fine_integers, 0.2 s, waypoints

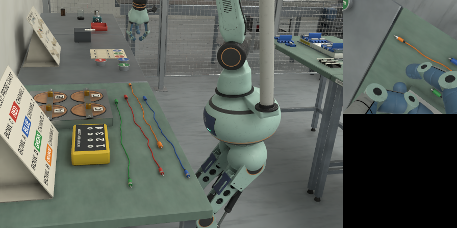R 329 -278 267, -1 -36 -93, 1 93 -36, 25, tips 0 28 99, 15 8 147, -15 8 147. Base. Camera 641 1574 689, -24 -89 -39, -97 24 5
32928,-27790,26669,-204,-30820,5673,2499,0,2756,9945,1473,848,14655,-1465,848,14654,0,0,0

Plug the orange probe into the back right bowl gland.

33461,-28509,21289,-213,-30315,8222,2506,0,2748,10004,1474,854,14651,-1474,854,14651,-9,16,0
